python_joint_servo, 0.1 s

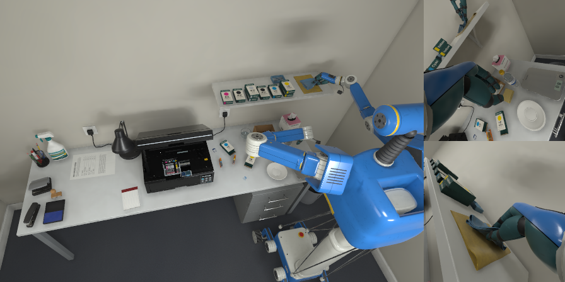R joints 60 23 -4 42 83 -53 -61, 828 -141 1261, 40 43 -81, 56 59 59, 0, tips 15 39 126, 16 54 126, 6 45 65. L joints 57 62 -73 133 36 -66 68, 460 90 1133, 0 0 -100, -91 41 0, 14, tips 15 -32 124, 21 -61 125, 4 -62 125. Torso joints 850. Base. Camera -410 873 2387, 60 -16 -79, -19 -98 5
right.servo_j([1.048, 0.410, -0.074, 0.725, 1.447, -0.921, -1.058])
right.gripper.move(0.000)
right.move_thumb(0.015, 0.039, 0.126)
right.move_index(0.016, 0.054, 0.126)
right.move_middle(0.006, 0.045, 0.065)
left.servo_j([0.995, 1.086, -1.272, 2.325, 0.627, -1.150, 1.186])
left.gripper.move(0.014)
left.move_thumb(0.015, -0.032, 0.124)
left.move_index(0.021, -0.061, 0.125)
left.move_middle(0.004, -0.062, 0.125)
torso.move(0.850)
base.move(0.000, 0.000, 0.000)

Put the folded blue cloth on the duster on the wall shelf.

right.servo_j([1.045, 0.411, -0.076, 0.732, 1.445, -0.922, -1.052])
right.move_thumb(0.016, 0.052, 0.122)
right.move_index(0.018, 0.042, 0.123)
right.move_middle(0.006, 0.044, 0.065)
